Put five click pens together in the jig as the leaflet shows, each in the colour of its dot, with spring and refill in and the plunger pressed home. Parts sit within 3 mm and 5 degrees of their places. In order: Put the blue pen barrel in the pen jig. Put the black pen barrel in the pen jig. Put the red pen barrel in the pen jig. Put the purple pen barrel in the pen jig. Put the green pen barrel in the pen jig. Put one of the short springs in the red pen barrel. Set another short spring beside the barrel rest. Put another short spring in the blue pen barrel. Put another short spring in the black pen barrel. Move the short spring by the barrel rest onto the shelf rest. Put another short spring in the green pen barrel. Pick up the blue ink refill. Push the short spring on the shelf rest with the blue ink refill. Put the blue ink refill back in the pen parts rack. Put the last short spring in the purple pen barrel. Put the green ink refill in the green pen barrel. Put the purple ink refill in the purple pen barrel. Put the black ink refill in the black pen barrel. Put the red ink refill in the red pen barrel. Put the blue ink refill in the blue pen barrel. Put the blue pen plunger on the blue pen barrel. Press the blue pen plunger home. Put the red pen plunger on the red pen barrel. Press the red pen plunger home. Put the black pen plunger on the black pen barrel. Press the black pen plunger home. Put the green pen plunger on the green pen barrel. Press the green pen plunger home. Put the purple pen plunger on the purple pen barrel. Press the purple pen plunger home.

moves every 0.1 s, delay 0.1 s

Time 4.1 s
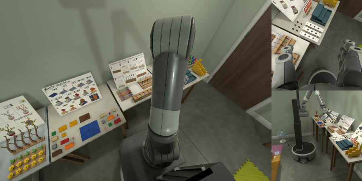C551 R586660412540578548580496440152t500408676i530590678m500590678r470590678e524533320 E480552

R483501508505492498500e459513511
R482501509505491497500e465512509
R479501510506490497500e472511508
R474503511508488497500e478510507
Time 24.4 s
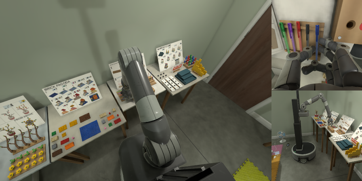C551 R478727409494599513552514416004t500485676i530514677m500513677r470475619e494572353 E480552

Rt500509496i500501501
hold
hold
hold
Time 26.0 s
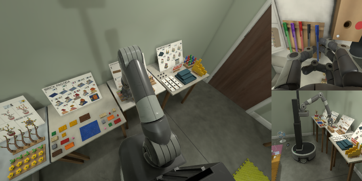C551 R478724409494599513552514415004t500489675i530515678m500516679r470475619e494569351 E480552

hold
hold
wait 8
R500487501501499500500
R500473501503498499500
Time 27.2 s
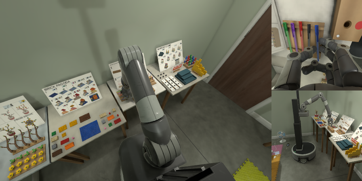C551 R478723409494599513552514416004t500489675i530514678m500516679r470475619e494569351 E480552

R500465499505497499500
R501465499506496498500
R504470501509494497500
R506477502511492496500
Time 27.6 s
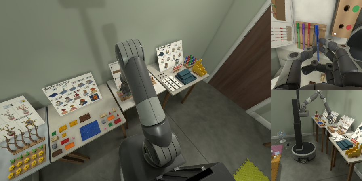C551 R478709410495598521557520420004t500489675i530514678m500516679r470475619e494559343 E480552

R509482502512492496500
R511486502513492496500
R513489502513492496500
R513491502513492496500
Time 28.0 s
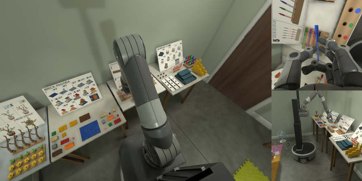C551 R482701411497592538568530433004t500489675i530514678m500516679r470475619e495551337 E480552

R515492503513491496500
R516493503513491496500e504497498
R516494503513492496500e502500500
R514495502513492496500e502502503
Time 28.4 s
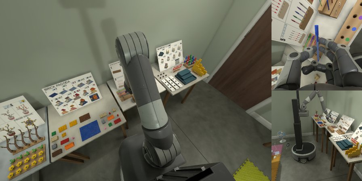C551 R489697413496583555578537449004t500489675i530514678m500516679r470475619e497548335 E480552

R515496502513492496500e503504506
R514498502513492496500e502508509
R514499502513492497500e502511512
R514500502513491497500
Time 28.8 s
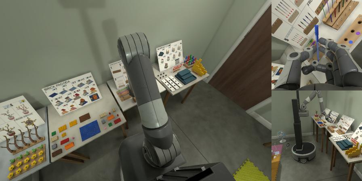C551 R495695415493572569585540467004t500489675i530514678m500516679r470475619e498550337 E480552

R513500501513491496500
R514500501513492496500
R514501500513492496500
R514502500513491497500
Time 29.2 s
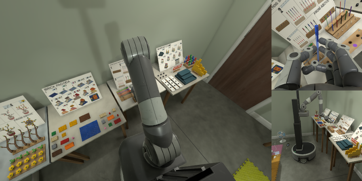C551 R501694416487558581591540486004t500489675i530514678m500516679r470475619e500556344 E480552

R516502500513491497500
R517503500513492497500
R516503500514492496500e516531524
R516503499514491496500e519532524
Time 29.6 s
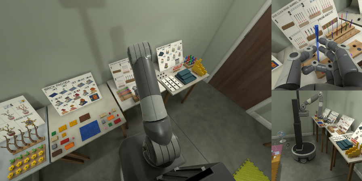C551 R506694416480545587593536503004t500489675i530514678m500516679r470475619e505566353 E480552

R517503499513491497500e524532522
R518503499513491497500
R517504499513491497500
R516504499514491497500
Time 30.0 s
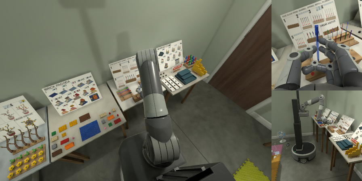C551 R514695415468527591593527524004t500489675i530514678m500516679r470475619e514579362 E480552

R516504500513492496500
R515504501512492497500
R512504501511493498500
R510504502509494498500
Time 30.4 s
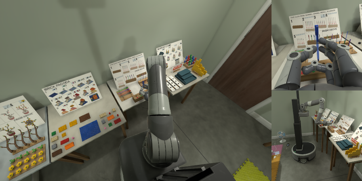C551 R520696415458512590590516540004t500489675i530514678m500516679r470475619e528591368 E480552

R507505503506496498500e510516503
R505507502504497499500e506515503
R503508501503498499500
R504507502503499499500
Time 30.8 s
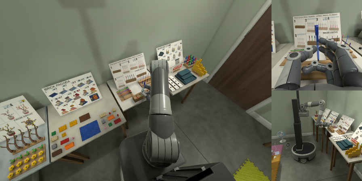C551 R523698416453505588588510546004t500489675i530514678m500516679r470475619e534599369 E480552

R502504501
R500501500
hold
hold
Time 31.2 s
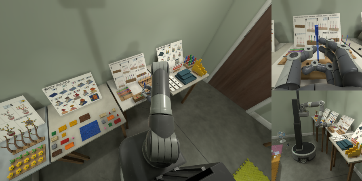C551 R523699417453503588588509547004t500489675i530514678m500516679r470475619e536602370 E480552

hold
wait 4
R499504500
R499507500
R500509500
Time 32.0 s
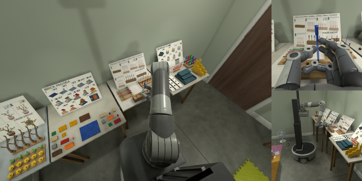C551 R523700417453503588588509547004t500489675i530514678m500516679r470475619e536602370 E480552

R500509500
R500510500
R500511501
R501510500
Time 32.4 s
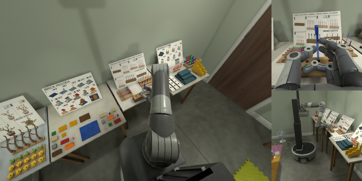C551 R523704417453503588588509547004t500489675i530514678m500516679r470475619e537606370 E480552

R501510499
R500510499e498511501
R499510499
R499509500
